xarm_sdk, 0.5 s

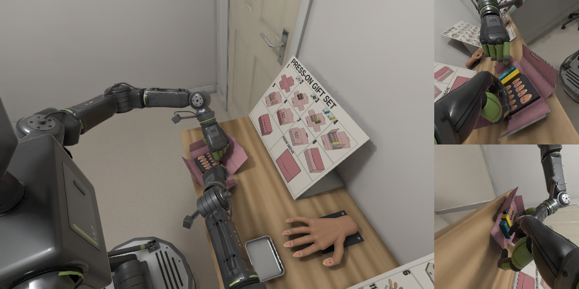R 459 26 827, 57 9 -82, -8 100 5, 20, tips 16 22 106, 17 70 108, 6 43 74, -10 41 66, -21 39 60. L 486 148 812, 1 -11 -99, -2 99 -11, 0, tips 17 -41 105, 19 -51 107, 7 -45 63, -10 -43 56, -22 -42 51. Base. Camera 265 -346 1548, 27 58 -77, 90 -44 -2
right.set_servo_cartesian([459.0, 25.6, 827.0, 176.4, 34.9, -177.8])
right.set_gripper_position(178)
right.move_thumb(16.2, 21.8, 106.2)
right.move_index(16.9, 70.4, 107.5)
right.move_middle(6.5, 43.4, 73.8)
right.move_ring(-9.9, 40.7, 65.5)
right.move_little(-21.5, 38.7, 59.8)
left.set_servo_cartesian([485.7, 148.2, 811.7, -173.6, 0.7, -178.9])
left.set_gripper_position(0)
left.move_thumb(17.4, -41.2, 105.3)
left.move_index(19.5, -50.6, 106.6)
left.move_middle(6.8, -45.1, 62.5)
left.move_ring(-10.2, -43.0, 56.0)
left.move_little(-21.9, -41.7, 50.9)
base.move(0.0, 0.0, 0.0)

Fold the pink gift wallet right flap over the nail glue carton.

right.set_servo_cartesian([458.6, 7.2, 813.4, 169.5, 34.9, -177.4])
right.set_gripper_position(159)
right.move_thumb(17.1, 24.0, 106.5)
right.move_index(17.2, 70.7, 107.5)
right.move_middle(6.5, 44.1, 73.0)
right.move_ring(-10.0, 40.7, 65.1)
right.move_little(-21.2, 38.7, 59.8)
left.set_servo_cartesian([483.8, 147.9, 798.2, -173.6, 0.0, -179.1])
left.move_thumb(21.4, -63.4, 89.2)
left.move_index(24.3, -30.6, 90.4)
left.move_middle(6.8, -45.1, 62.4)
left.move_ring(-10.4, -43.3, 55.9)
left.move_little(-21.5, -41.7, 50.9)
base.move(0.2, 0.2, 0.0)
